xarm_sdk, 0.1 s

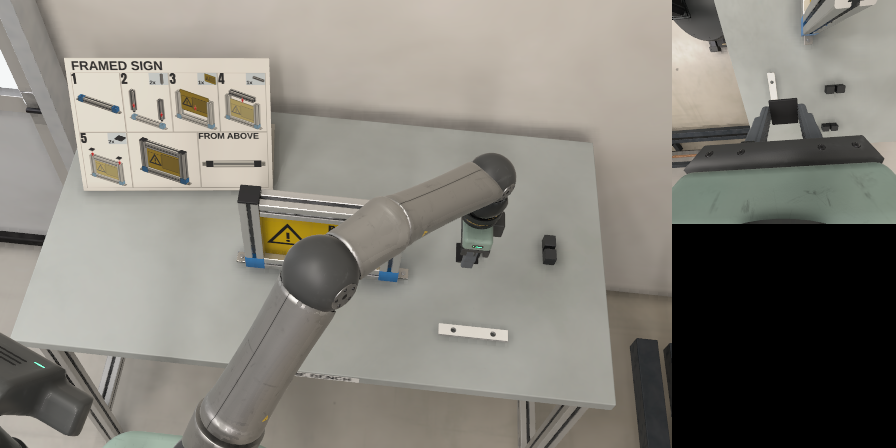R 481 -386 252, 0 0 -100, 100 0 0, 39. Camera -268 -197 1475, 54 4 -84, 10 -99 2
arm.set_servo_cartesian([481.3, -386.1, 251.9, 179.9, 0.1, 90.1])
arm.set_gripper_position(300)

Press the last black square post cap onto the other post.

arm.set_servo_cartesian([495.1, -360.4, 275.9, 180.0, 0.0, 90.1])
arm.set_gripper_position(222)
